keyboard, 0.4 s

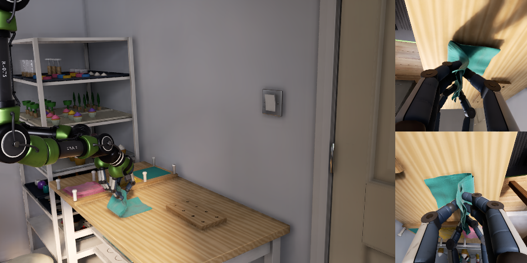R -286 517 1345, -6 96 27, -84 9 -53, 0, tips 0 -6 146, 12 10 147, -12 7 148. L -330 518 1405, 24 96 -14, 75 -10 66, 0, tips 0 6 146, 12 -7 147, -12 -7 148. Base. Camera 1383, -1 21 98, 100 3 0

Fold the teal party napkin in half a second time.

R> d16 f12 w12 k2 q1 j3 L> d16 f13 w12 k2 e1 j3
